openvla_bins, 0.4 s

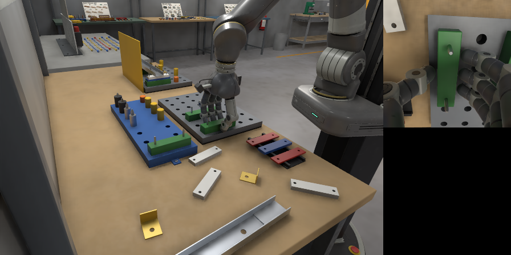R 91 -21 800, -4 85 52, -50 -47 73, 35, tips 0 -30 176, 30 28 178, 0 28 178, -30 28 178. Base. Camera 1282, 3 -87 -48

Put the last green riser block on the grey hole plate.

110 104 97 128 128 128 60 128 128 128 128 128 128 128 128 128 128 128 128 128 128 128
